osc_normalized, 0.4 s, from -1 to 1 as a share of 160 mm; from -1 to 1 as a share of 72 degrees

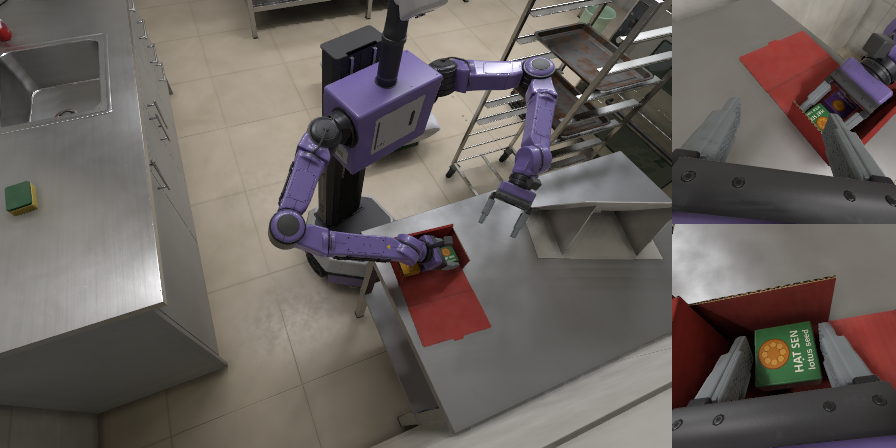R 505 -69 825, 29 76 -57, 93 -36 0, 68. L 549 32 960, 33 -75 -57, -91 -40 0, 84. Base. Camera 660 -674 1802, -40 34 -85, 60 80 3

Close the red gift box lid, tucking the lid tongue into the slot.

[0.001, -0.010, 0.261, 0.000, 0.000, 0.000, -0.45, 0.000, 0.000, 0.000, 0.000, 0.000, 0.000, -0.78, 0.000, 0.000, 0.000]
